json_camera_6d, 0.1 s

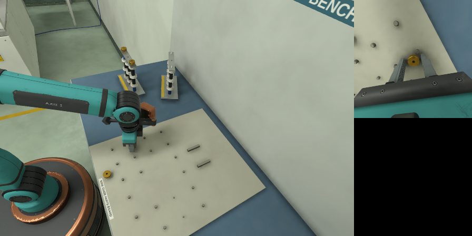R -184 109 777, -10 65 75, -8 -76 65, 39. Base. Camera 701, 10 -65 -75
{"arm": {"position": [-0.184, 0.109, 0.777], "rotation": [-0.991, -0.009, -0.130, -0.078, -0.760, 0.645], "gripper": 0.039}, "base": [0.000, 0.000, 0.000]}

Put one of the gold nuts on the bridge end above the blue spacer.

{"arm": {"position": [-0.184, 0.111, 0.780], "rotation": [-0.992, -0.008, -0.129, -0.078, -0.760, 0.645], "gripper": 0.039}, "base": [0.000, 0.000, 0.000]}
